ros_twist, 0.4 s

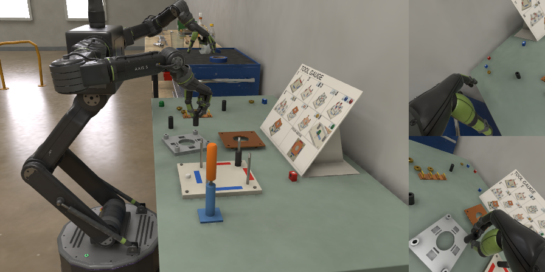R 410 -349 133, 0 1 -100, 82 57 1, 10, tips 15 33 124, 24 60 126, 6 56 125, -10 42 56, -22 41 51. L 446 252 249, 0 0 -100, -100 0 0, 96, tips 15 12 123, 24 -105 124, 6 -106 125, -10 -40 66, -21 -39 60. Base. Camera 377 -1505 517, 5 93 -37, 100 -5 2

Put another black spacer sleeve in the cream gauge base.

right_twist: {linear: {x: 0.019, y: -0.230, z: 0.068}, angular: {x: 0.00, y: 0.01, z: -0.33}}
right_gripper: {position: 0.000}
right_thumb: {thumb_x: 0.000, thumb_y: 0.000, thumb_z: 0.000}
right_index: {index_x: 0.000, index_y: 0.000, index_z: 0.000}
right_middle: {middle_x: 0.000, middle_y: 0.000, middle_z: 0.000}
right_ring: {ring_x: 0.000, ring_y: 0.000, ring_z: 0.000}
right_little: {little_x: 0.000, little_y: 0.000, little_z: 0.000}
left_twist: {linear: {x: 0.000, y: 0.000, z: 0.000}, angular: {x: 0.00, y: 0.00, z: 0.00}}
left_gripper: {position: 0.096}
left_thumb: {thumb_x: 0.000, thumb_y: 0.000, thumb_z: 0.000}
left_index: {index_x: 0.000, index_y: 0.000, index_z: 0.000}
left_middle: {middle_x: 0.000, middle_y: 0.000, middle_z: 0.000}
left_ring: {ring_x: 0.000, ring_y: 0.000, ring_z: 0.000}
left_little: {little_x: 0.000, little_y: 0.000, little_z: 0.000}
cmd_vel: {linear: {x: 0.000, y: 0.000}, angular: {z: 0.000}}
